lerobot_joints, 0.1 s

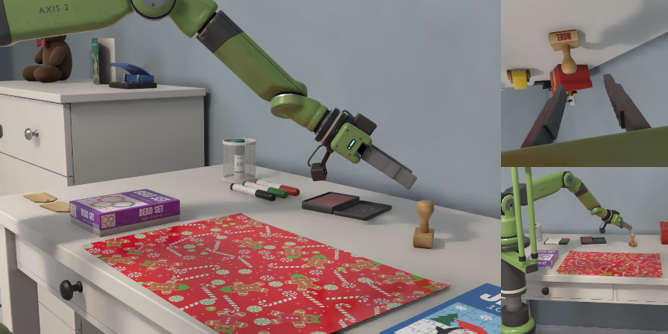R joints -13 75 58 -124 21 123, 728 105 103, 84 -8 -53, 7 100 -4, 59. Camera 549 -886 306, -8 98 -19, 100 8 0
{"j1.pos": -13.1, "j2.pos": 74.8, "j3.pos": 57.6, "j4.pos": -124.4, "j5.pos": 20.5, "j6.pos": 122.6, "grip.pos": 56}

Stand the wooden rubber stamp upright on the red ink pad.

{"j1.pos": -10.3, "j2.pos": 76.2, "j3.pos": 56.9, "j4.pos": -131.9, "j5.pos": 18.8, "j6.pos": 131.6, "grip.pos": 56}
